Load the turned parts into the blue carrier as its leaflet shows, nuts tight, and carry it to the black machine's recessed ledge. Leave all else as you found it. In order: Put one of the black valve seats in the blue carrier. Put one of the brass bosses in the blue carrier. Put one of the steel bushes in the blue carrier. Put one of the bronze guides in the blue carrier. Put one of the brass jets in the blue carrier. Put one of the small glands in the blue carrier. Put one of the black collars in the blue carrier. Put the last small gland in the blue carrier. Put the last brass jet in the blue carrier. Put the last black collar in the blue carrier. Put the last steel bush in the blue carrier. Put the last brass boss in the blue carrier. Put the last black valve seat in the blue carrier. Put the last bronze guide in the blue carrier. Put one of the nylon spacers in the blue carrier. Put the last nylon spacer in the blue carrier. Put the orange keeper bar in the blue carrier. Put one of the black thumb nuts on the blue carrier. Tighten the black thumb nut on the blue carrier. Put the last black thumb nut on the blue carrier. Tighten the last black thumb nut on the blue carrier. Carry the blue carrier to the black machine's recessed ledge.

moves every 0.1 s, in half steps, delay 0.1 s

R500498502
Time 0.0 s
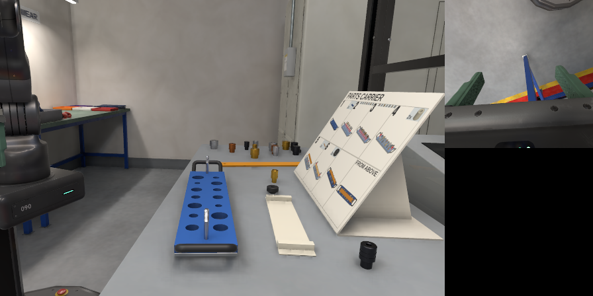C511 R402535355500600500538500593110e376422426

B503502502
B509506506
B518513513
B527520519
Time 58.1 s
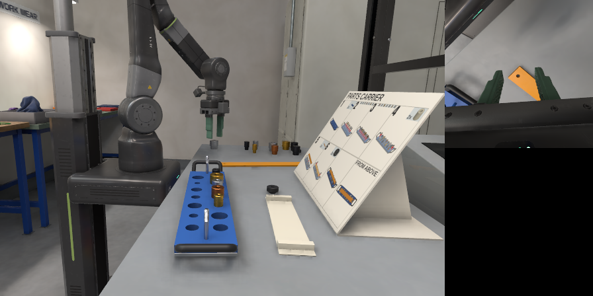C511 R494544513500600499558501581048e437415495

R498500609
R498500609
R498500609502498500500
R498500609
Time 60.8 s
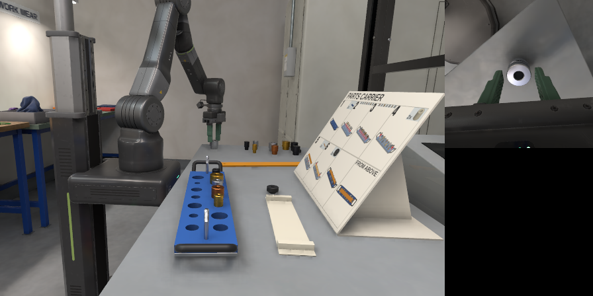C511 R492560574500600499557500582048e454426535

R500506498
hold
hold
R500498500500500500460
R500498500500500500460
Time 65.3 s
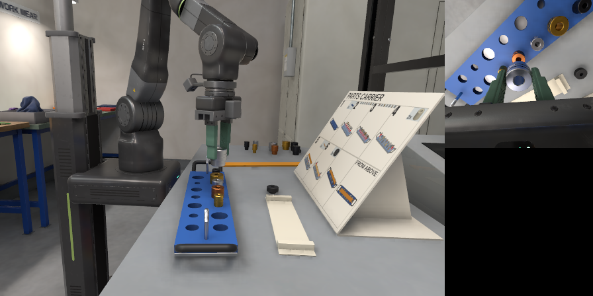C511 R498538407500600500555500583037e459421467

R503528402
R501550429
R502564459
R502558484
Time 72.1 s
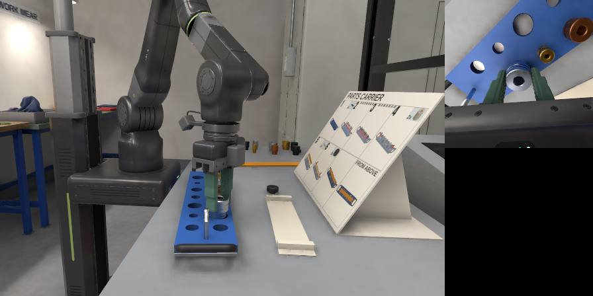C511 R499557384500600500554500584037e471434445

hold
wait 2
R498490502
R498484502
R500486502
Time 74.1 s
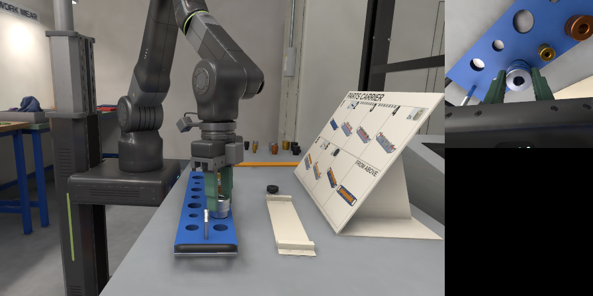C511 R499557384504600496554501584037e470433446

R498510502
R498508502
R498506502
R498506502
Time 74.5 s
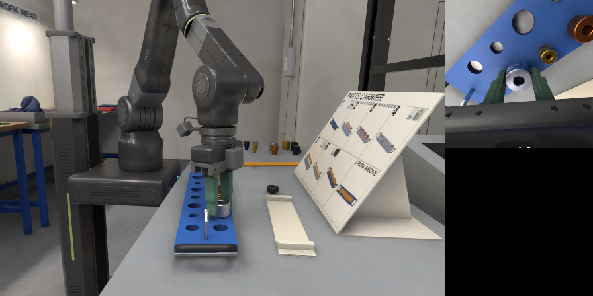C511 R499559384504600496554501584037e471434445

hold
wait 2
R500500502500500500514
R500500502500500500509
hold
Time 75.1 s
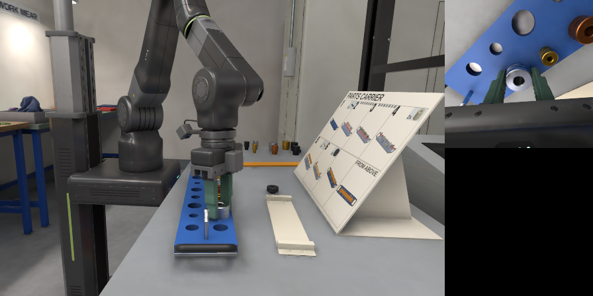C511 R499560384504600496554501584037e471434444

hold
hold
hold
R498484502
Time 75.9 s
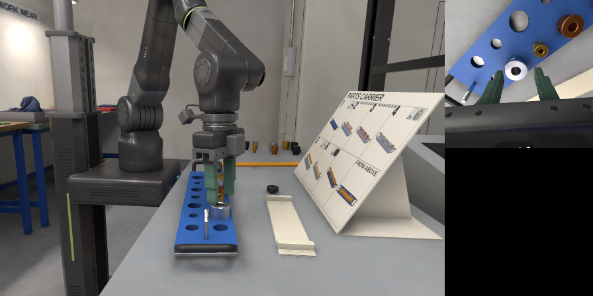C511 R500551386504600496556501583046e469431449

R540466589502514500500
R545490598502514502500
R548498602502516502500
R548498602500516500500
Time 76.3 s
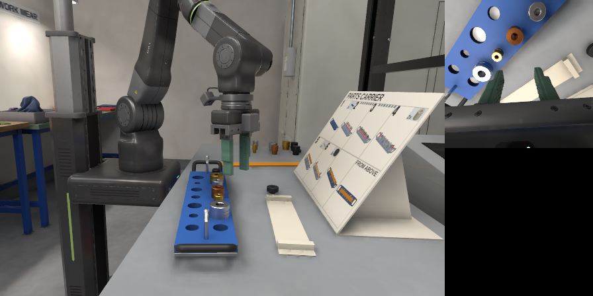C511 R508545402503600496563501578046e467425462

R546498602500516500500
R546500602502516500500
R548500602502516500500
R548500602502514500500
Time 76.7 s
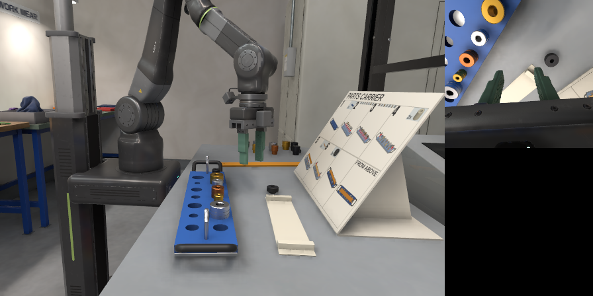C511 R519545427502600496573501568046e468422473

R548500602502514500500
R546500602502516500500
R548498602502516500500
R548498602502516500500
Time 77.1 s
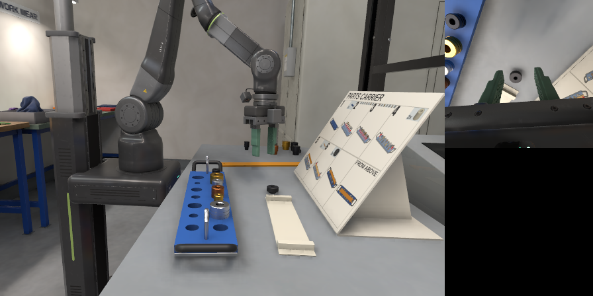C511 R530545449501600496581501559046e470422482

R548500602502516500500
R548500600504516499500
R548500600504514497500
R548500600502514498500
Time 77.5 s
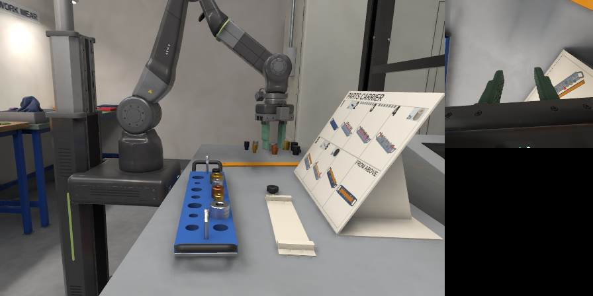C511 R540544470501600497587501549046e474423490

R548498602502516500500
R548498602502516500500
R550500602502516500500
R548500600502516500500
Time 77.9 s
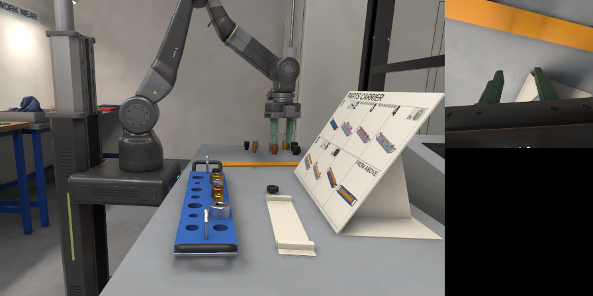C511 R550544492501600497592500539046e479425499

R548500600504516499500
R546498600504516499500
R548500600502514500500
R548498600502514500500
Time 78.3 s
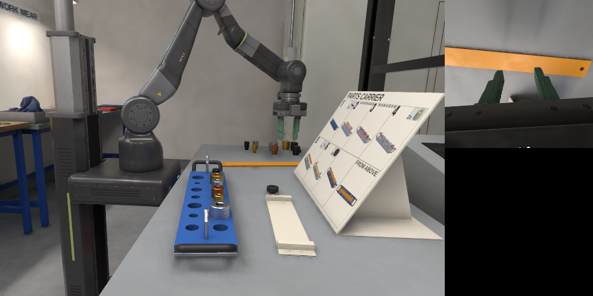C511 R561544514500600498596500527046e486430508

R546498600502516500500
R545498598502516498500
R547500598502516498500
R542508591502514500500
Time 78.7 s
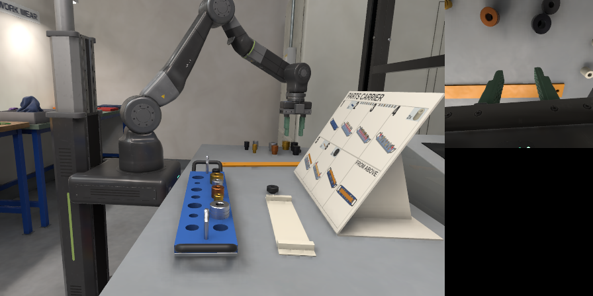C511 R571544536500600499599500516046e493436519

R536524577502512500500
R524534553502510500500
R512538526502506498500
R503530508
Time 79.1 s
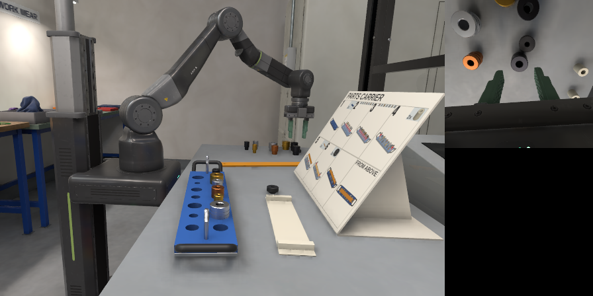C511 R578550551500600499600500507046e500446528

hold
hold
hold
hold
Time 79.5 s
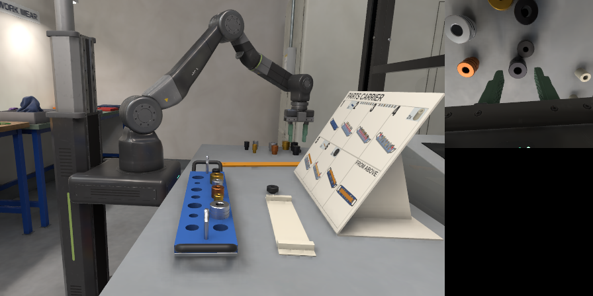C511 R578553552501600500600499507046e501447529

hold
R497498494
hold
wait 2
R498520498
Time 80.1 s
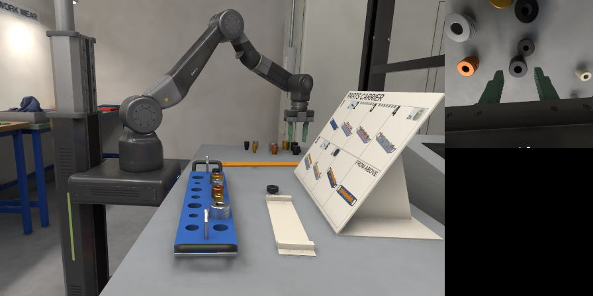C511 R578553551501600500600499507046e501447529

R495542497500500502500
R497546496
R498534498
R498518498
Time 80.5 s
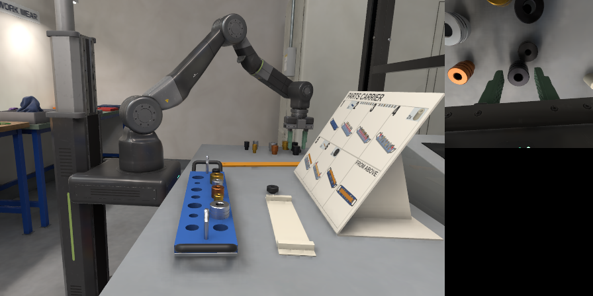C511 R578561551500600499600500507046e504450530

hold
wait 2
R498498498500500500460
R498498498500500500460
R498498498500500500460
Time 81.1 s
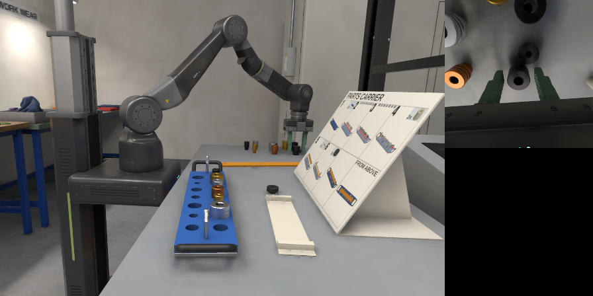C511 R578563551500600500600500507046e505451531

R498498500502500500460
R498498500502500500490
R500498498500500498490
R500482498500500498490
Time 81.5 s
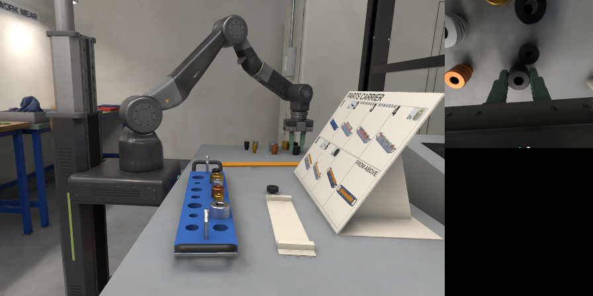C511 R578563551500600500600500507031e505451530

R498456498500500500500
R492430485
R485414466
R473424441
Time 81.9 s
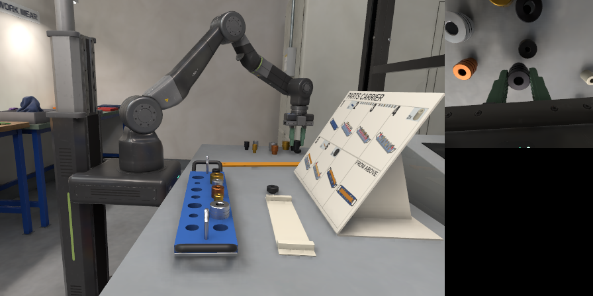C511 R577555550500600500600500507031e501447529

R461454417
R457480401
R454492396
R454496396
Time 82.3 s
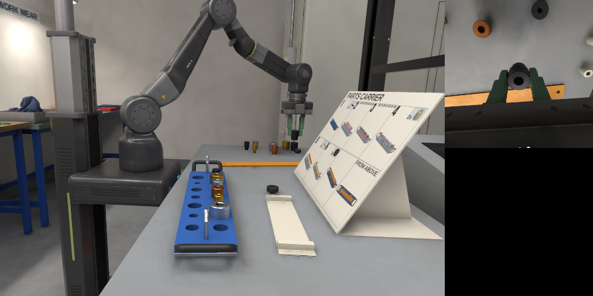C511 R571544534500600500600500507031e493437518

R452498396
R452498396
R452498396
R454498396500498500500
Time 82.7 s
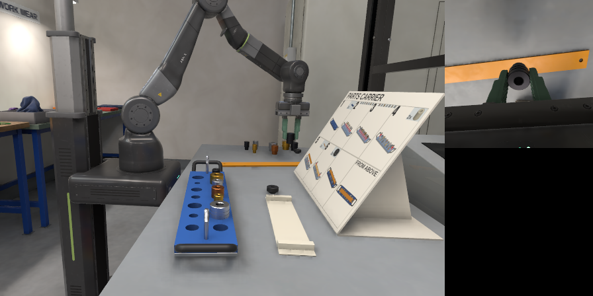C511 R561544511500600500600500507031e486430507

R454498398
R454496398
R452496398
R452498396
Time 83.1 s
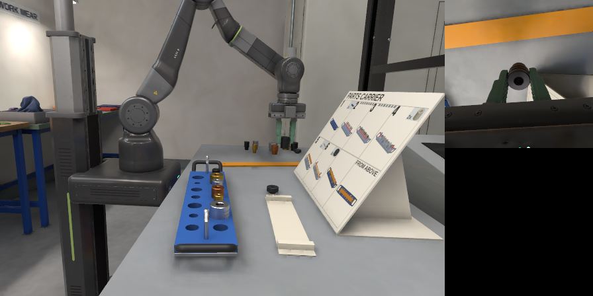C511 R551544489500600501600500508031e481426498

R454498396
R454498398
R454498398
R454498396
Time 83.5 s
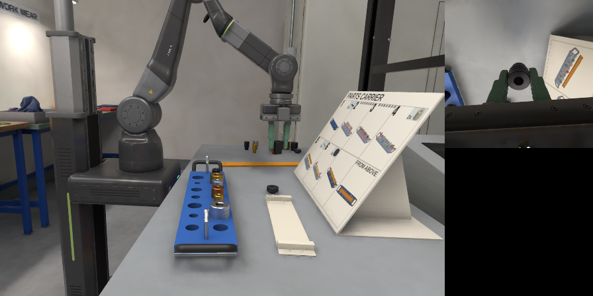C511 R541544467500600501600500508031e476424489

R454498396498498500500
R454498398
R454498398
R454498398
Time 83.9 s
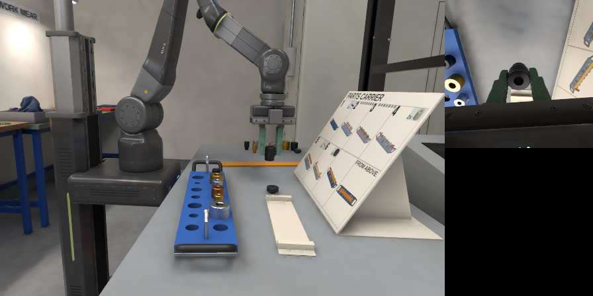C511 R533544447500600501600499509031e473423480

R454498398
R454498398
R454496396
R454498396
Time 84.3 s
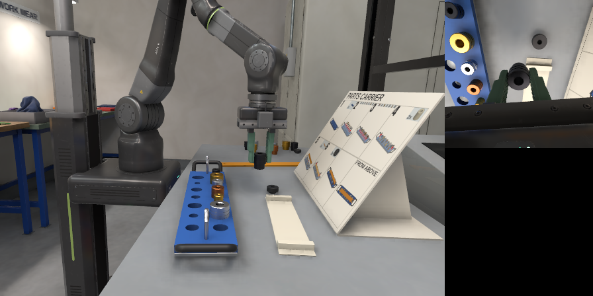C511 R522544422501600500600499509031e471424470

R456498397
R456498397
R454498398
R454498398
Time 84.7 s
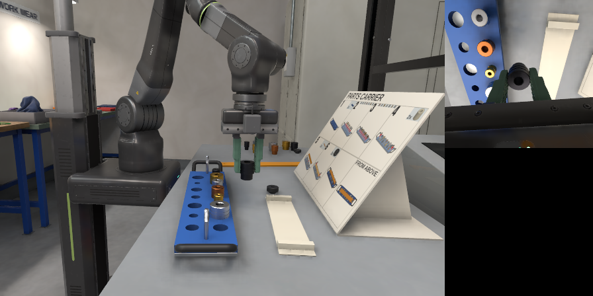C511 R512544400500600501600500509031e471427459

R454500398498498500500
R460512409
R467534428
R479548453
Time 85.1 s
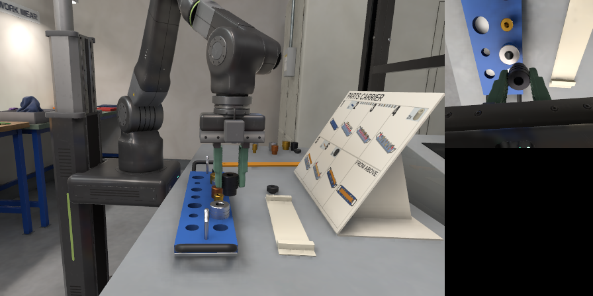C511 R503546378500600500600500510031e470433446

R488546477
R497532494
R498514502500500500500
R500500502
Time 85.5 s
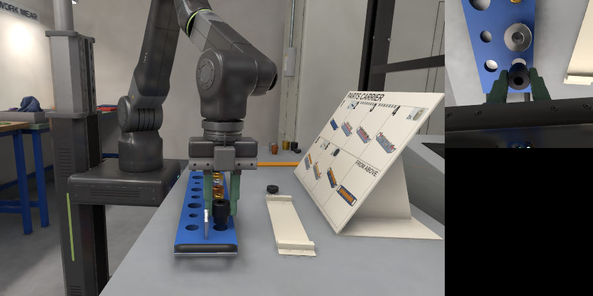C511 R500555371500600500600500510031e472438438

hold
hold
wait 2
R499498506
hold
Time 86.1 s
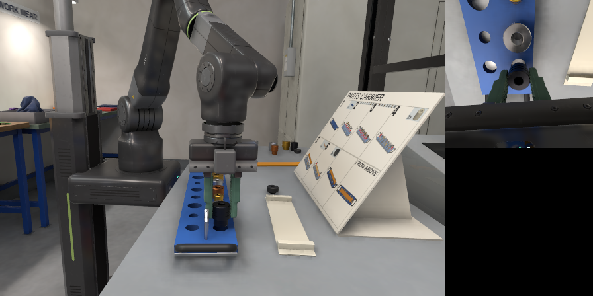C511 R500556371500600500600500510031e472438438

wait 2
R500498502
R500502502
R498506502
R498508502
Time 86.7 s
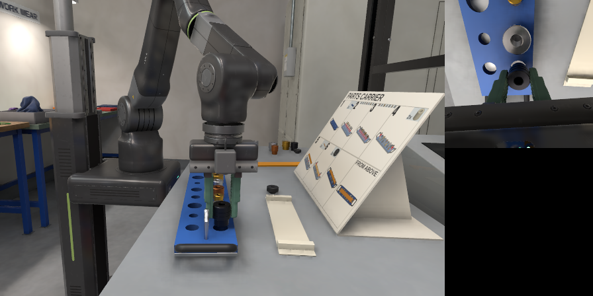C511 R500556372500600500600500510031e472438438

R498508502
R498508502
R498508502
R500508502
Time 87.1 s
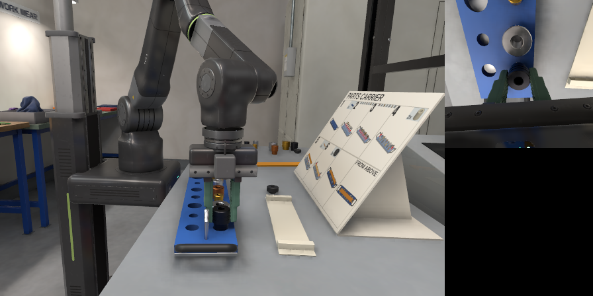C511 R500558372500600500600500510031e473439437

R500508502
R500508502
R500506502
hold
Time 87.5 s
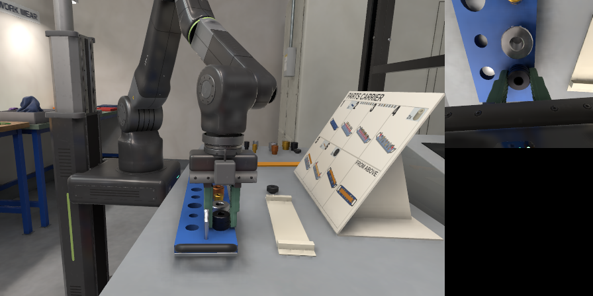C511 R500561372500600500600500510031e474440436

hold
R498500502500500500517
hold
hold
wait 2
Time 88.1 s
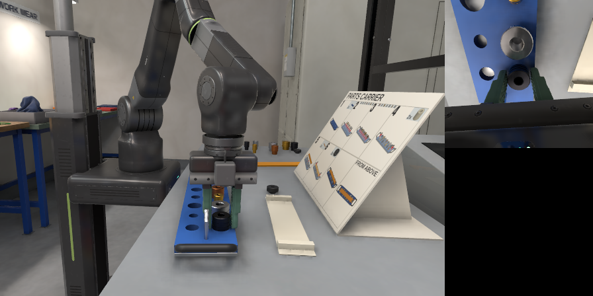C511 R500561372500600500600500510046e474440436

hold
R500484502
R500460502
R502436516
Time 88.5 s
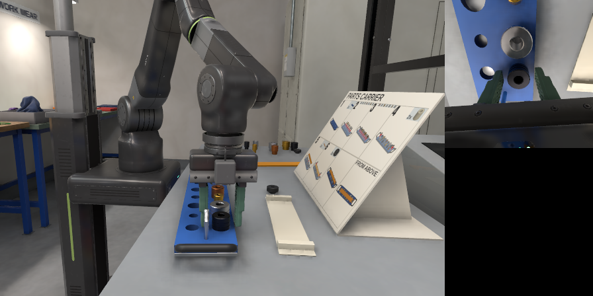C511 R500560372500600500600500510048e474440436

R510424539500496500500
R518434566500494500500
R524464589500492500500
R528488603500492500500
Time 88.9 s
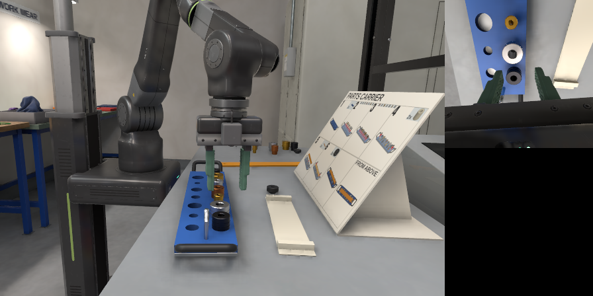C511 R503545382500600500599500513048e470432447

R530496607500492500500
R530498607502492500500
R530498607502490500500
R530498605500490500500
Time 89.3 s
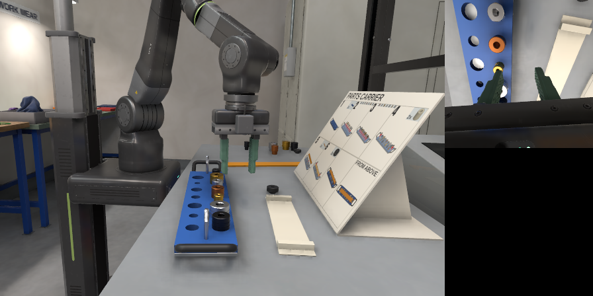C511 R510545404500600500598500519048e469426460

R530498607500492500500
R528500607502492500500
R528500605502492498500
R530498605502492498500
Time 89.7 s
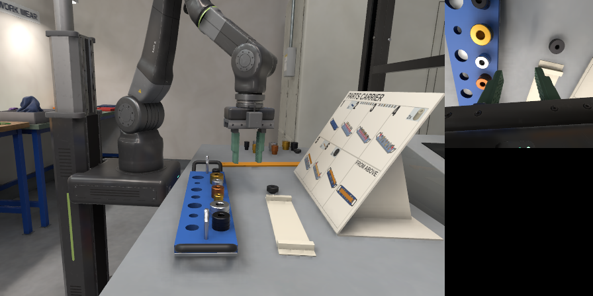C511 R516545427500600500597500526048e468423472

R530498607500492500500
R530498607500492500500
R530500607502492500500
R530500605502492500500
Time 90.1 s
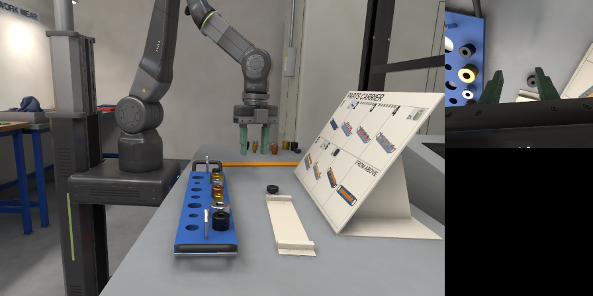C511 R523545450500600499595500531048e466420482

R530498605502490500500
R532498604502490500500
R532500604502492500500
R532500606502492500500
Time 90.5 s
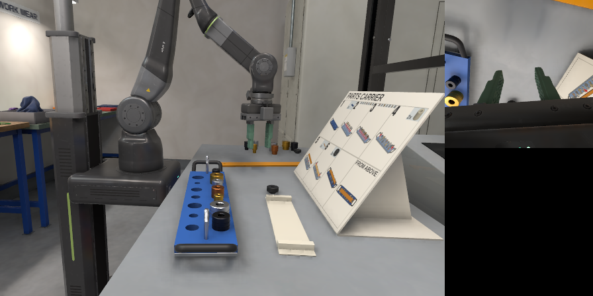C511 R529545472500600499593501538048e467420490

R530498607502492498500
R530498605502492498500
R532498604502492500500
R532500604500492500500
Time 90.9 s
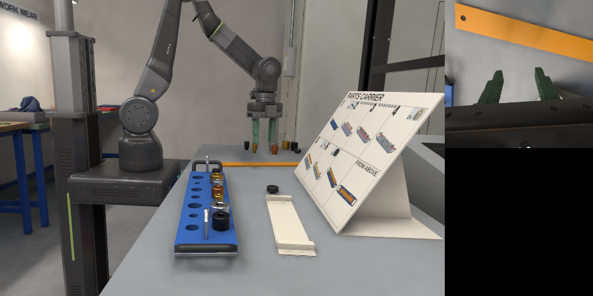C511 R536544495500600500590500543048e469421498

R532500604500492500500
R532500604502490500500
R532500604502490500500
R530500605502492500500
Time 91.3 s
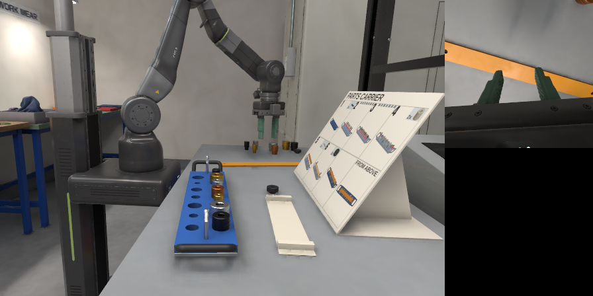C511 R542545518500600499587500549048e473424508

R530498605502492500500
R532498604502492500500
R530498605502492500500
R530500603502492500500
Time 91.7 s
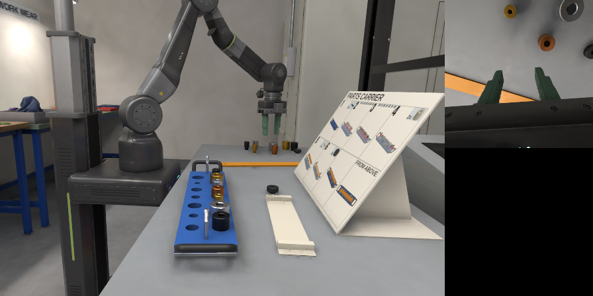C511 R549545541500600499584500554048e479428518

R530500603502492500500
R527508595500492500500
R522522580500492500500
R514534554502494500500
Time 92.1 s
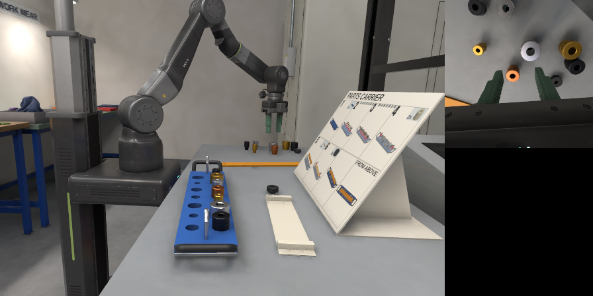C511 R555546562500600499581501559048e484435530

R506538525
R501530506502498498500
hold
hold
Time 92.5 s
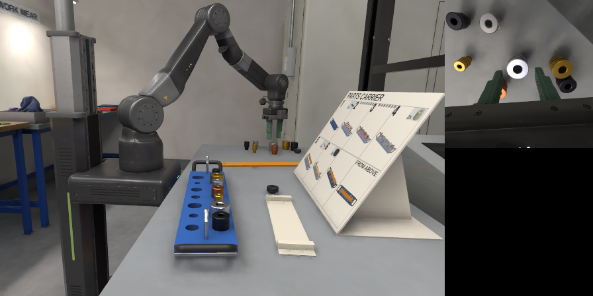C511 R557553568500600500579500561048e489441536

hold
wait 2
R497498496
hold
hold
